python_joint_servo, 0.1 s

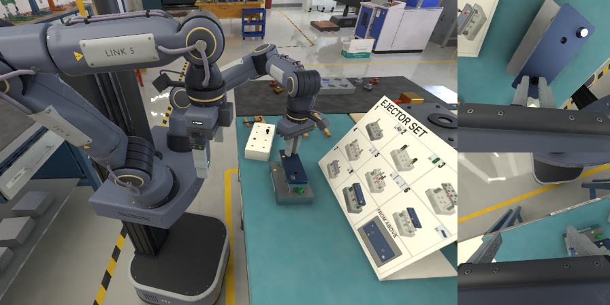R joints -18 -10 -1 103 -19 93 17, 302 -243 280, 0 0 -100, 0 100 0, 110. L joints 10 63 72 83 -68 96 -161, 482 17 115, -1 0 -100, -74 -68 1, 16. Torso joints 480. Base. Camera 433 -616 589, -19 76 -62, 97 22 -2
right.servo_j([-0.312, -0.180, -0.015, 1.798, -0.338, 1.627, 0.296])
right.gripper.move(0.110)
left.servo_j([0.167, 1.093, 1.250, 1.450, -1.182, 1.668, -2.814])
left.gripper.move(0.016)
torso.move(0.480)
base.move(0.000, 0.000, 0.000)

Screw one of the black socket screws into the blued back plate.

right.servo_j([-0.312, -0.179, -0.016, 1.800, -0.338, 1.625, 0.296])
left.servo_j([0.153, 1.057, 1.206, 1.450, -1.147, 1.633, -2.410])
